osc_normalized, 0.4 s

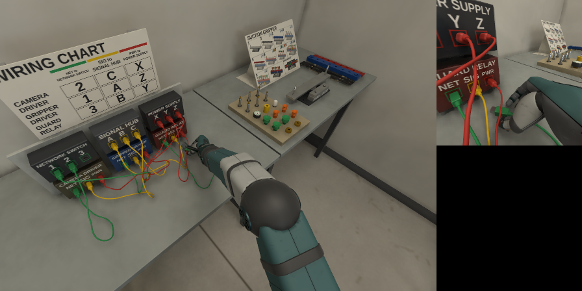R 242 767 18, -36 55 -75, 84 54 0, 16, tips 15 25 125, 15 69 125, 7 44 74. Base. Head 53 49. Camera -12 235 698, 40 52 -75, 79 -61 0

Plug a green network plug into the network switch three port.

[-0.019, 0.024, -0.001, 0.000, 0.000, 0.000, 0.67, 0.000, 0.000, 0.000, 0.000, 0.000, 0.000, 0.000, 0.000, 0.000, 0.000, 0.000, 0.000, 0.000, 0.000]
